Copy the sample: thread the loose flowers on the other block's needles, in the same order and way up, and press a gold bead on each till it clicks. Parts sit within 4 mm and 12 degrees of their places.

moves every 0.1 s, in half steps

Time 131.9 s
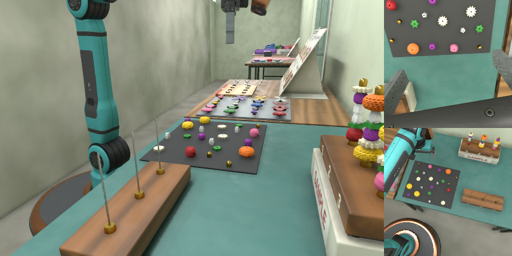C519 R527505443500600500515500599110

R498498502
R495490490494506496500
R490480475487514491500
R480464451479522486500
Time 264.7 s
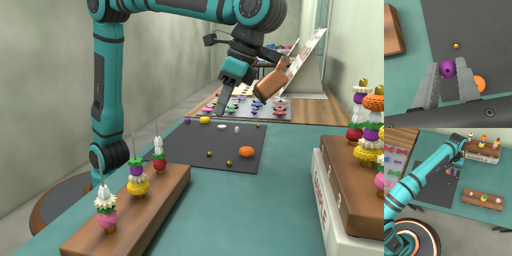C519 R513542401465593512531499595021

R405442415
R405448415
R405458413
R410470419
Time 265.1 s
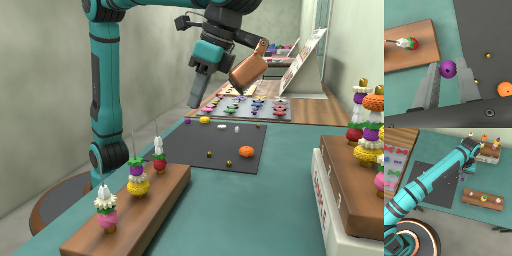C519 R499533387465593512531499595021

R422482430
R438492447
R461496467
R479498484
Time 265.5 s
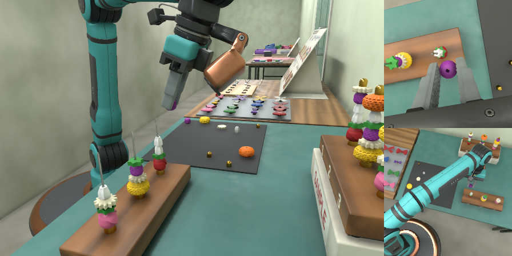C519 R488532377465593512531499595021

hold
hold
hold
hold
R486498499
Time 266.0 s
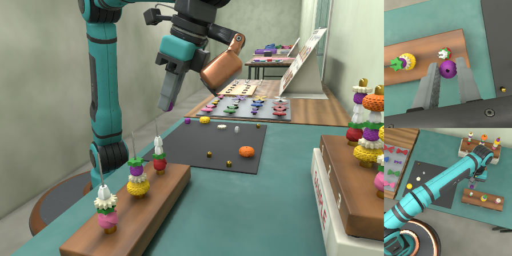C519 R487532376465593512531500595021

R476500496
R467504494
R467506494
R476508498
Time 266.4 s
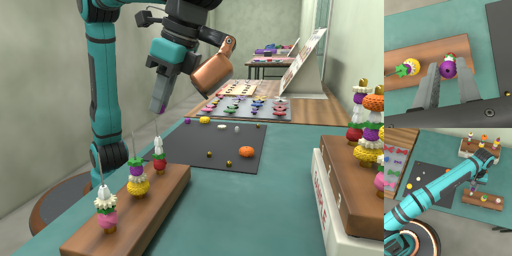C519 R482533374465593512531500595021

R484508499
R492510501
R498512502
R498518502
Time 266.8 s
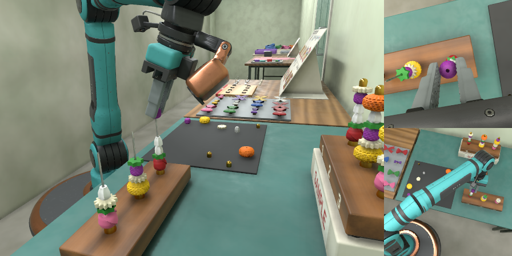C519 R481535374465593512531500595021

R498524502
R498532502
R498538502
R498538502
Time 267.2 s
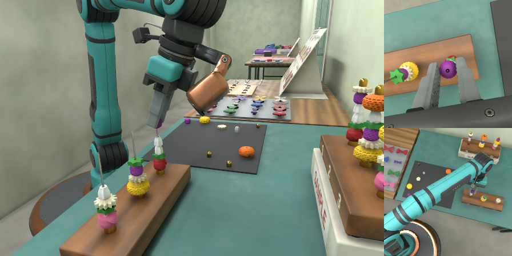C519 R481540374464593512531500595021

R498530502
R498520502
R498510502500500500514
R500502502500500500511
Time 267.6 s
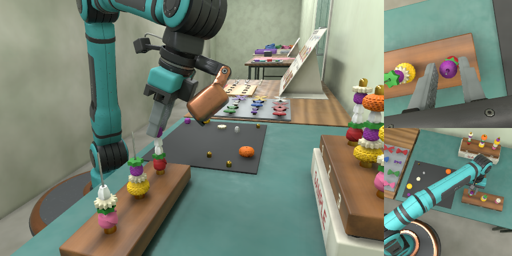C519 R481544374464593512531500595035

hold
hold
R498498502
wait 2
R524490494
R550484492
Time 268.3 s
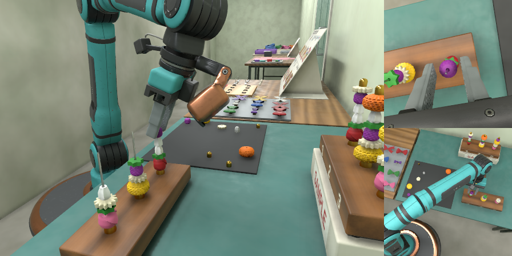C519 R482544374464593512531500595032

R579486512
R593496541
R588508582
R574518609498500500496
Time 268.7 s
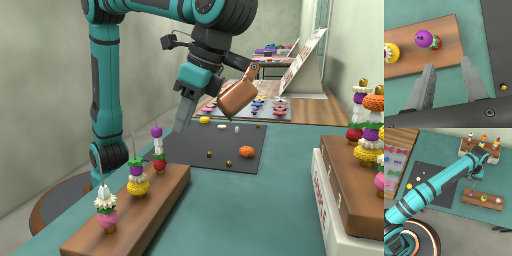C519 R495543378464593512530500595032

R564526624
R558530630
R560532630
R562534630
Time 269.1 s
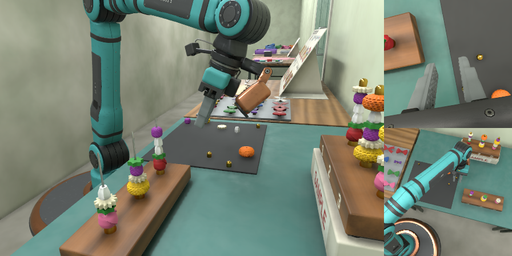C519 R505548398464593510530501595028

R562532630
R564534628
R564532628
R564532630
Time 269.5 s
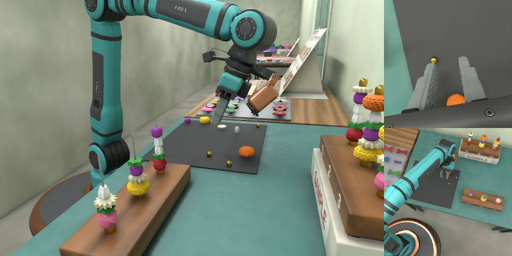C519 R516554418464593510530501595028

R564532630
R564534630
R564532626
R559532618
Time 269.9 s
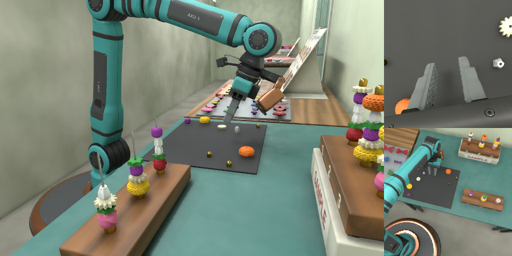C519 R526559438464593510530501595028

R550526601
R538520577
R524512550
R512506527
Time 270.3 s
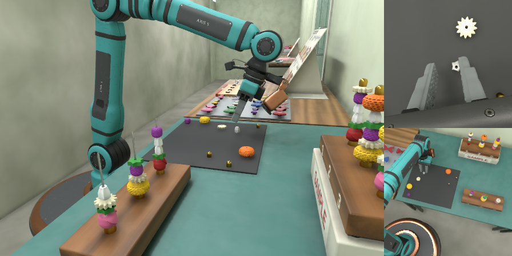C519 R533563452464593510530501595028

R505500512
hold
hold
R498498502
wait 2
R500510500
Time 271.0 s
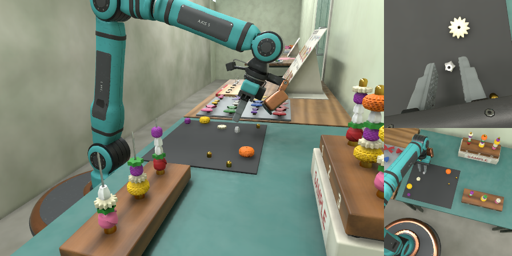C519 R534563453464593511531501595028

R502524498
R502534498
R500536498
R498530500
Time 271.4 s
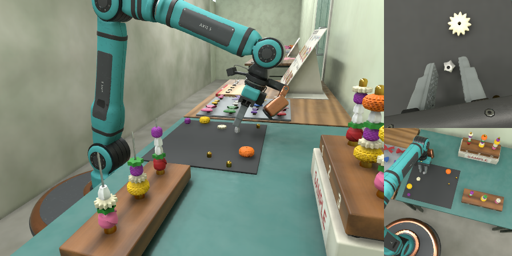C519 R534568453464593511531501595028

R498524500500500500497
R498516502500500500496
R498510502
R498504502500500500497
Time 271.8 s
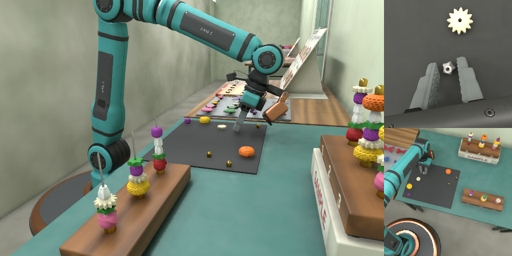C519 R534572453464593511531500595024

hold
hold
R498498500500500498497
hold
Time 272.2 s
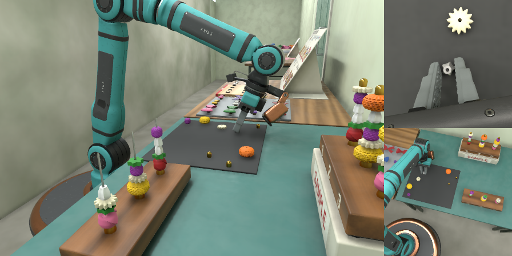C519 R534572453464593511531500595018

R498498500500500500497
R500498502500500500500
R500498502
hold
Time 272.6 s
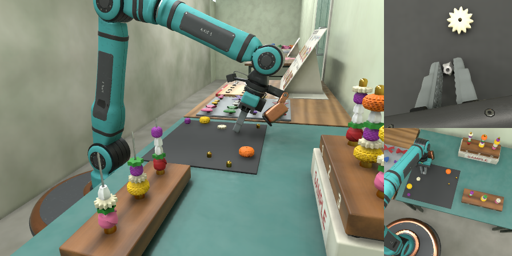C519 R534572453464593511531500595016

hold
hold
R498470500500500500497
R496444498
R486414479
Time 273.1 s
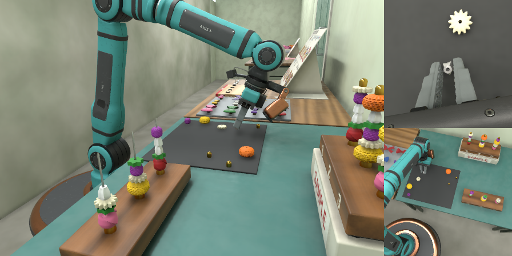C519 R534567453464593511531500595016

R473402456
R456412425
R442432402
R433448387
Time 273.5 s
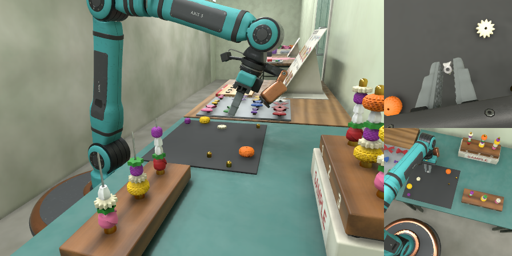C519 R528554441464593512531500595016

R431454381
R429456379
R429458379
R429458379
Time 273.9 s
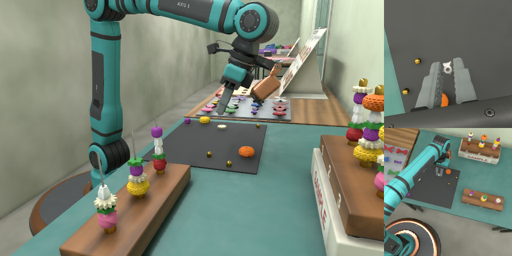C519 R517548421465593512531499595016

R429456377
R431456379
R429458379
R431458379
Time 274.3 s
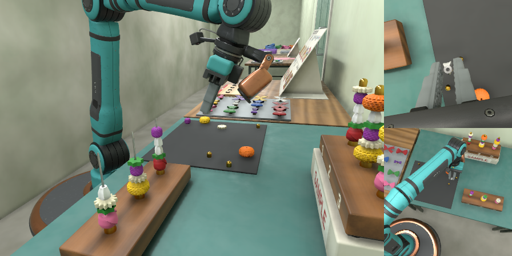C519 R506541402465593512531499595016

R429458379
R429456377
R429458377
R431462377
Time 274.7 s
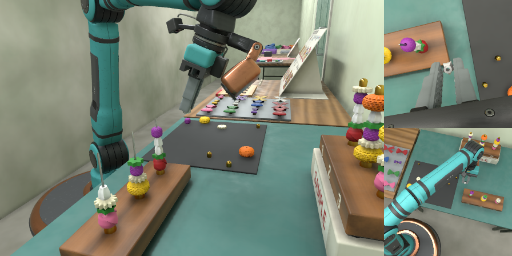C519 R495535382465593512531499595016

R431466377
R431474379
R433480385
R443490404
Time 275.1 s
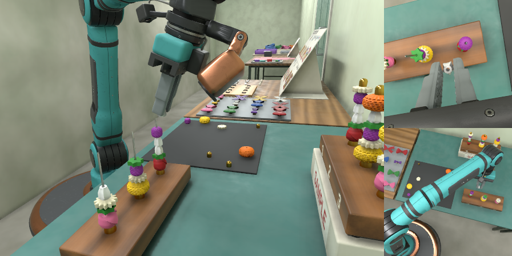C519 R484531362465593512531500595016

R454494425
R470498454
R484498475
hold
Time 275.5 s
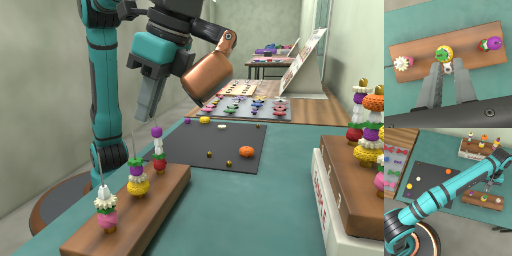C519 R480531354464593512531500595016

hold
hold
hold
R488498499
R478500496
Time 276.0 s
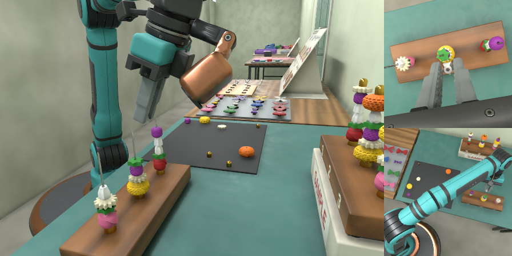C519 R479531354464593511531500595016

R469502494
R469504494
R478506496
R486508499
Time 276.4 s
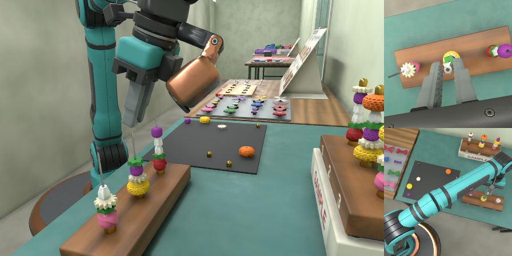C519 R475532353464593511531500595016

R492510501
R496514502
R498522502
R498532502
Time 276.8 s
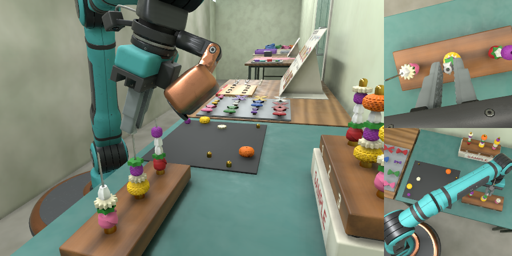C519 R475535353464593511531500595016

R498544502
R498552502
R498548502
R498540502
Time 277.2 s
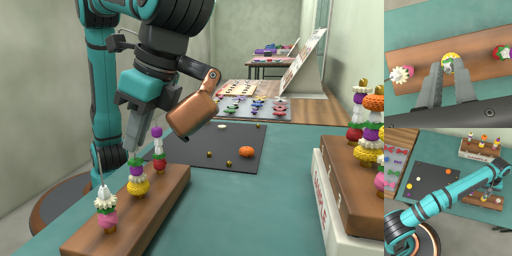C519 R475543353464593512531500595016

R498524502
R498514502500500500513
hold
hold
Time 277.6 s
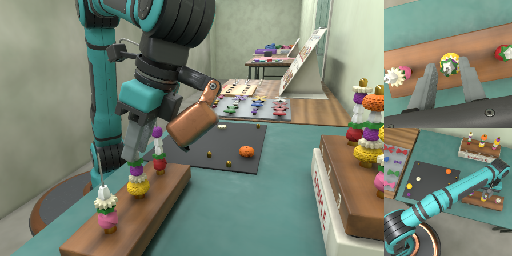C519 R475546353464592512531500595029

hold
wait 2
R526490494
R552484494
R576484518
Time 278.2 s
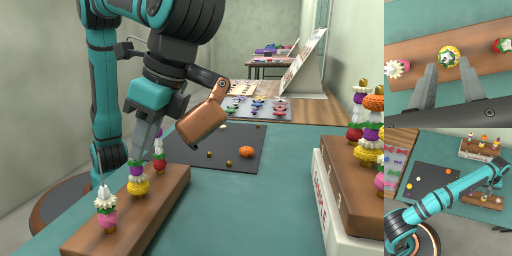C519 R479545352464592512531500595029

R578490556
R566498599
R546508627500500498521
R533516642
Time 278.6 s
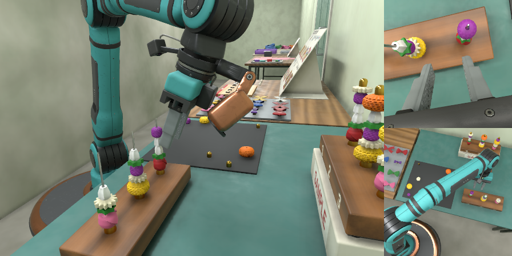C519 R489545366464592511530500595047

R527520646500500498500
R525522647
R523520647
R523520647
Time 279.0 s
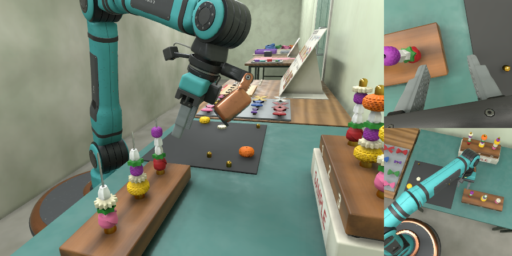C519 R494549389464593511530501595050

R523520649
R525520649
R525522649
R525520649
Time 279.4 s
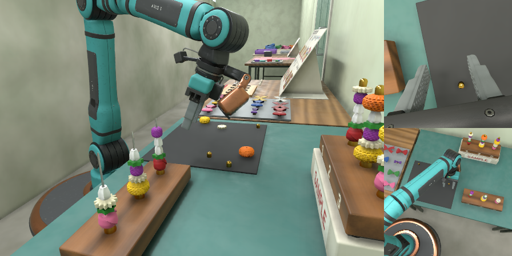C519 R498553413464593511530501595050

R523522649
R523520649
R525520649
R525520649
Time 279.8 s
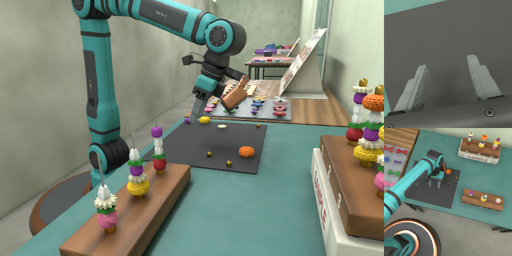C519 R502556436464593511530501595050

R525522649
R525522649
R525520647
R525520645
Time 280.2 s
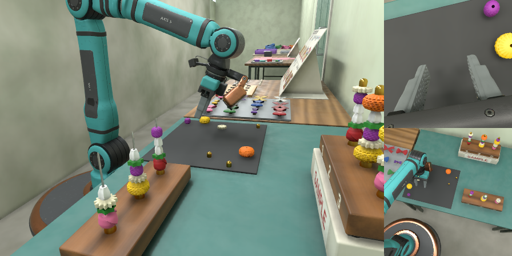C519 R506560459464593510530501595050

R522518637
R519516617
R515512591
R508506558
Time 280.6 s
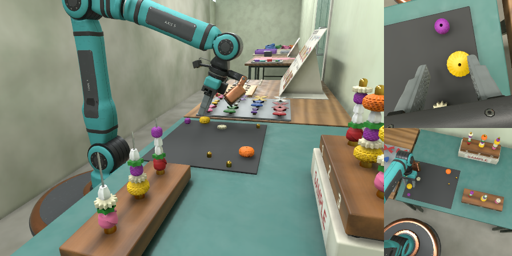C519 R508563476464593510530501595050

R504502532
hold
hold
hold
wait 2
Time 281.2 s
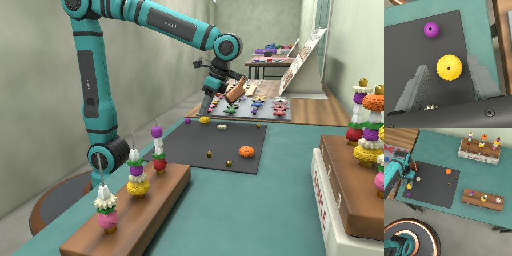C519 R509563480464593511530500595050

hold
R500500500
hold
hold
R498498500
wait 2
R500510498
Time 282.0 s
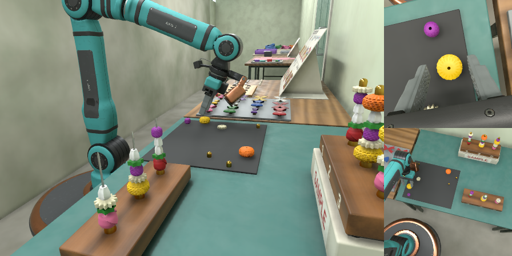C519 R509564480464593511530500595050

R502522496
R502532496
R500534498
R498530500
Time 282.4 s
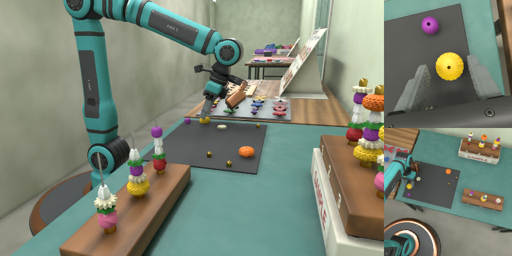C519 R510568479464593511530500595050

R498524500500500500497
R500518500500500500509
R500512500500500500497
hold
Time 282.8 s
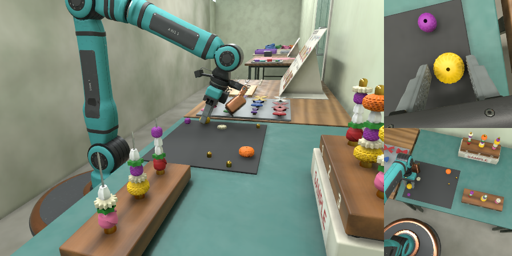C519 R510571479464593511530500595047

hold
hold
R498498502500500498497
R498498502500500498496
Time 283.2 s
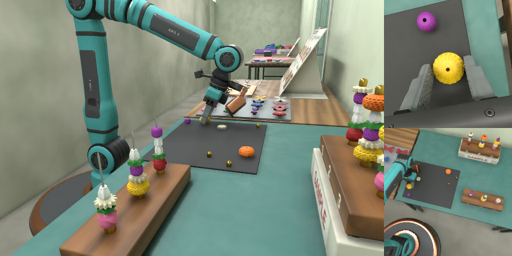C519 R510572479464593511530500595041

hold
R498498500500500500497
hold
hold
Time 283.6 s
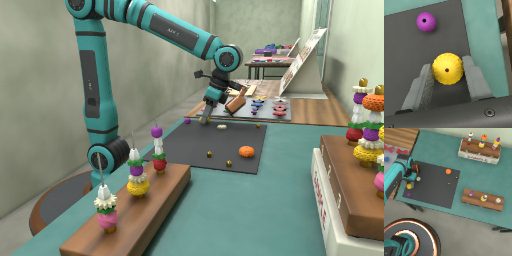C519 R510572479465593511530500595038

hold
hold
R498470500500500500497
R498442496
R492412475
